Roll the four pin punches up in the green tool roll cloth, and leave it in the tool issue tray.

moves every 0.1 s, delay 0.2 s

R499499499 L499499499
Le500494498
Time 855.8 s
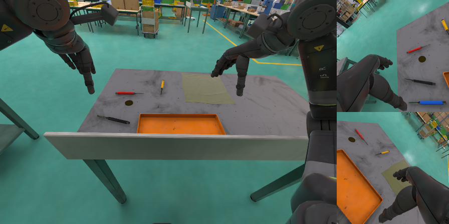C543 R549550341501600500461501592096t515488623i521606624m504606625r487607622l472604602e610557304 L444549336500600499539499408096t515512623i521394624m504394625r487393622l472396602e399531263

L500499498e499486494
R500498498 L500498498e498478491
Le500476489
Le501476489
hold
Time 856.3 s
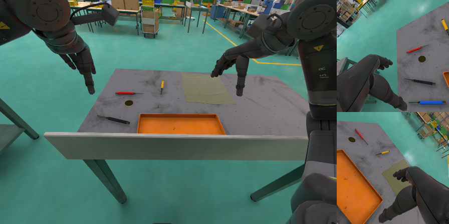C543 R549550341501600500461501592096t515488623i521606624m504606625r487607622l472604602e610557304 L444549336500600499539499408096t515512623i521394624m504394625r487393622l472396602e399524260

hold
hold
R499499499
Re507492493
Re512487488
Re514483485
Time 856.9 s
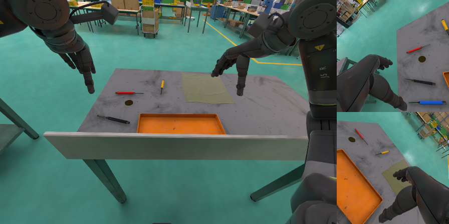C543 R549550341501600500461501592096t515488623i521606624m504606625r487607622l472604602e610556303 L444549336500600498539499408096t515512623i521394624m504394625r487393622l472396602e399521258

Re511484487
Re509487489
Re508488490
Re508491491
Re507490492
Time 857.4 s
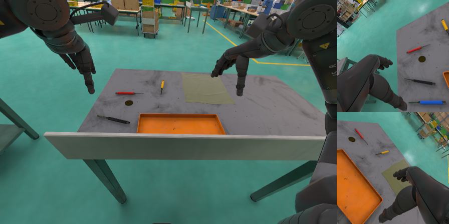C543 R549550341501600500461501592096t515488623i521606624m504606625r487607622l472604602e615549298 L444549336500600498539499408096t515512623i521394624m504394625r487393622l472396602e399521258

Re506491493
hold
Re504492493 Le502499500
hold
Re504493494 L499499499e501500499
